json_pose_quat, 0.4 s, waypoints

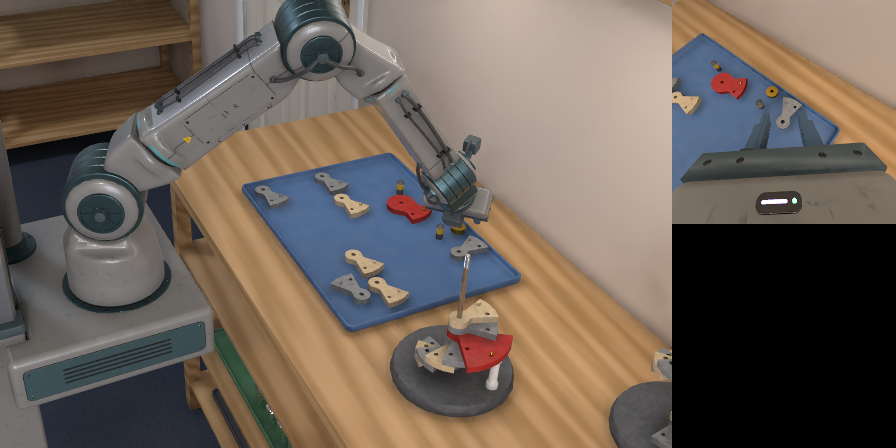R 685 -35 117, 52 44 -73, 66 -75 2, 39. Base. Camera -186 -1152 1024, 40 73 -56, 89 -46 3
{"arm": {"position": [0.685, -0.035, 0.117], "rotation": [0.121, -0.868, -0.332, -0.348], "gripper": 0.039}, "base": [0.000, 0.000, 0.000]}

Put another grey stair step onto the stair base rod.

{"arm": {"position": [0.699, -0.015, 0.059], "rotation": [0.091, -0.896, -0.224, -0.372]}}
